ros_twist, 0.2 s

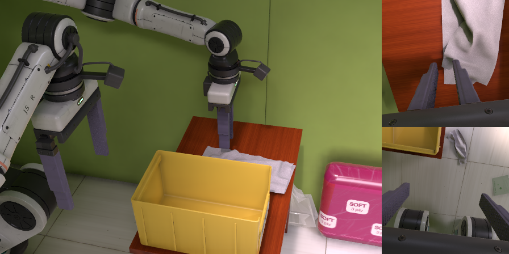R 371 32 553, 0 0 -100, 0 -100 0, 128. L 537 380 391, 1 0 -100, 2 -100 0, 28. Camera 752 -518 1107, -26 76 -59, 96 28 -6

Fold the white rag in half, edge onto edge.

right_twist: {linear: {x: 0.000, y: 0.000, z: 0.000}, angular: {x: 0.00, y: 0.00, z: 0.00}}
right_gripper: {position: 0.128}
left_twist: {linear: {x: -0.008, y: -0.002, z: -0.064}, angular: {x: 0.02, y: 0.01, z: 0.33}}
left_gripper: {position: 0.028}
